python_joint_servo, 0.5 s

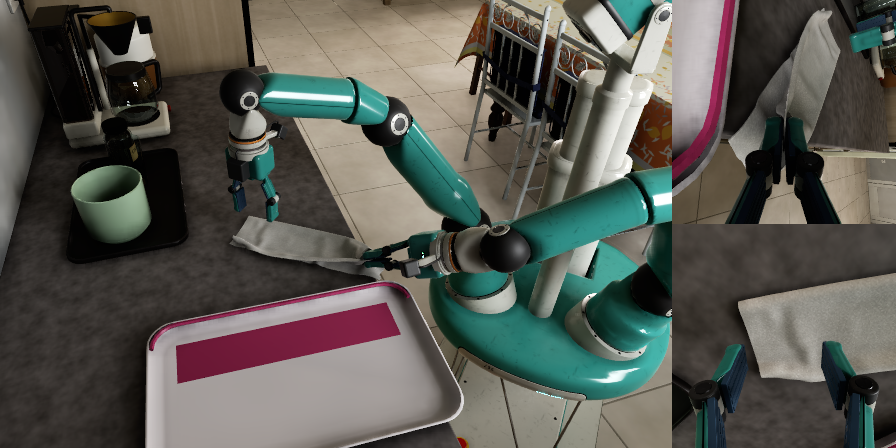R joints 29 15 48 -19 105 -37, 376 -526 58, 0 -1 -100, -3 100 -1, 59. L joints -48 32 97 61 30 155, 370 -284 28, 3 -89 -45, -43 -41 80, 2. Torso joints 298. Camera 1006 -13 659, -69 -37 -63, -47 88 -1
right.servo_j([0.505, 0.265, 0.842, -0.323, 1.840, -0.653])
right.gripper.move(0.059)
left.servo_j([-0.834, 0.550, 1.685, 1.061, 0.532, 2.701])
left.gripper.move(0.002)
torso.move(0.298)

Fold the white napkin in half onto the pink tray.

right.servo_j([0.509, 0.236, 0.979, -0.314, 1.741, -0.704])
right.gripper.move(0.046)
left.servo_j([-0.834, 0.550, 1.686, 1.060, 0.532, 2.703])
left.gripper.move(0.000)
